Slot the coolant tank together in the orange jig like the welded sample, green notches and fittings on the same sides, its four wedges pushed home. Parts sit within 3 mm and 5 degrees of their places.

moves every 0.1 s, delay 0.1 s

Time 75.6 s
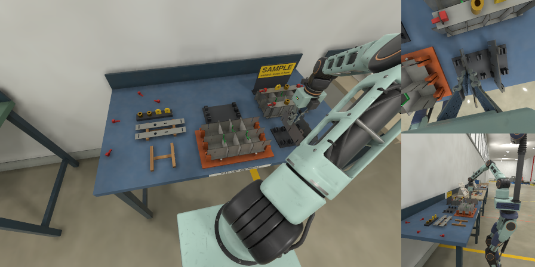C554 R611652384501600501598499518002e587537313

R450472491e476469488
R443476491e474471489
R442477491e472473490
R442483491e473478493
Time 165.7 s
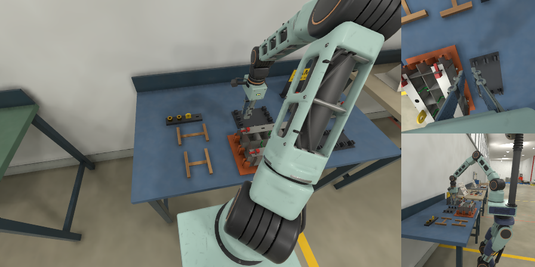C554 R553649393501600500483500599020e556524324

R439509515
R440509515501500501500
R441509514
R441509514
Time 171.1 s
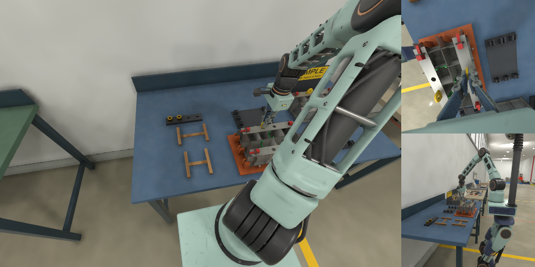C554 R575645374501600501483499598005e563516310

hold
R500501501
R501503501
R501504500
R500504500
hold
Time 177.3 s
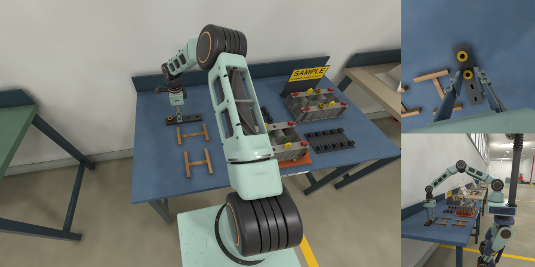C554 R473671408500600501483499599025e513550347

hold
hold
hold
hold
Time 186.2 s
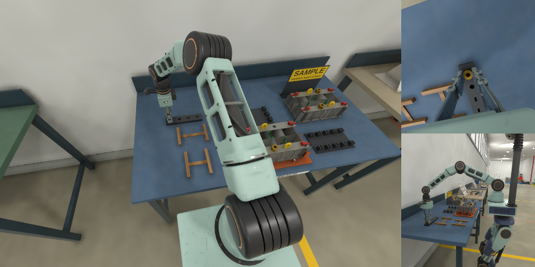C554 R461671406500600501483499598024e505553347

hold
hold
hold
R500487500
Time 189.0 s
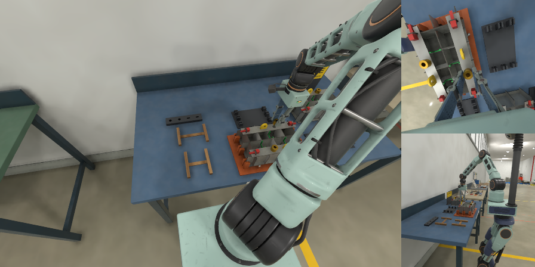C554 R589646377500600500482500598024e570521310

hold
R499500500
hold
hold
hold
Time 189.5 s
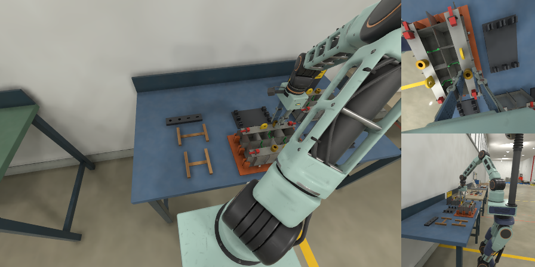C554 R589646377500600501482500598024e571521311

R500501500
R500503500
R500504500
R500503500
R500502500
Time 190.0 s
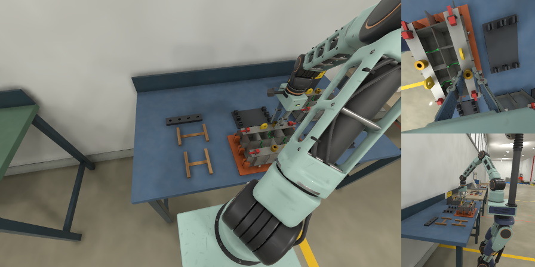C554 R589648377500600500482500598024e571521311

hold
hold
hold
R500503500
R500505500
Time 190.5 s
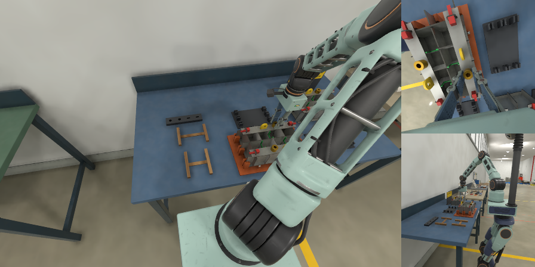C554 R589648377500600501482500598024e571522312

R500504500
hold
hold
R500501500500500500512
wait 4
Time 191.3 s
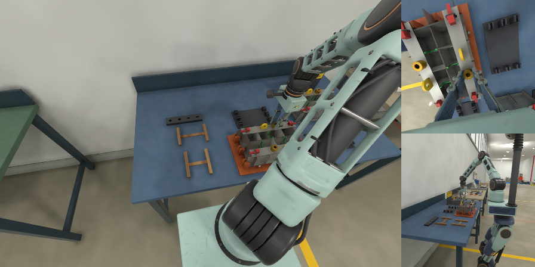C554 R589650377500600501482499598024e571522312

hold
hold
hold
R500493500
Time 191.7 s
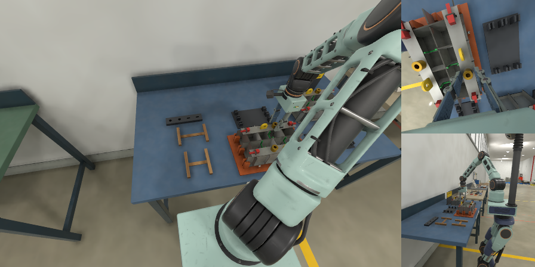C554 R589650377500600501482499598036e571522312

R500481500
R499466496500500500540
R496453489500500500540
R492448483500500500540
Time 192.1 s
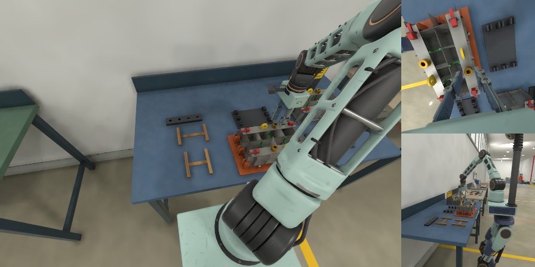C554 R589642376501600501483499598036e569518308

R490449477499500500540
R491458477499500500540
R493470482499500501540
R495483490499500501540
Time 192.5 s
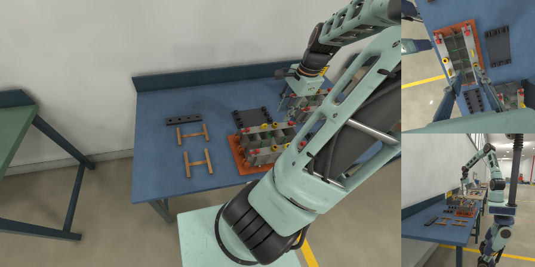C554 R585620367502600501482499598037e558507295

R499494497499500500540
R500499499499500500540
R500500500500500501540
R500500500500500501540
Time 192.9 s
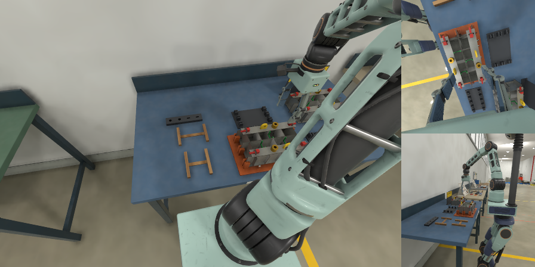C554 R584616364501600500482500598076e555505292

R500500500500500500540
R500500501500500500540
R500500500500500500540
R500500500500500500537
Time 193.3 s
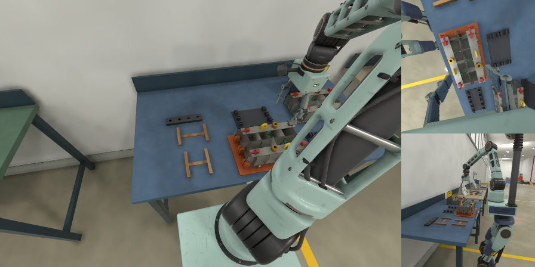C554 R584616365501600501482499598101e556505292

hold
hold
hold
hold
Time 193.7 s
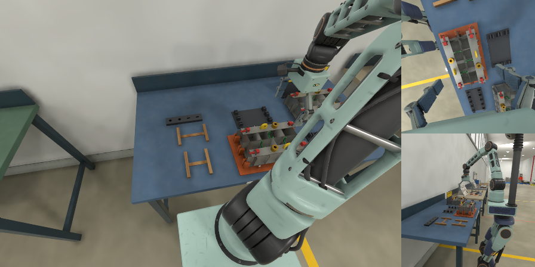C554 R584616365501600501482499598138e555505292

hold
hold
hold
hold
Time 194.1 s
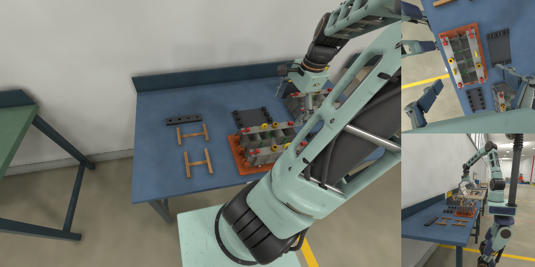C554 R584616365501600501482499598138e555505292

hold
hold
hold
hold
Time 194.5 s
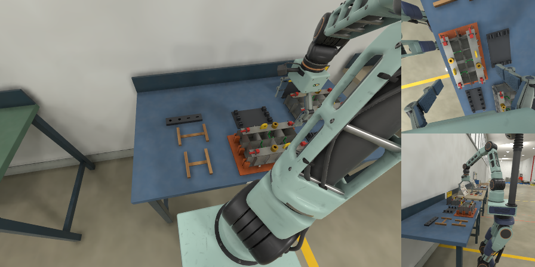C554 R584616365501600501482499598138e555505292

done
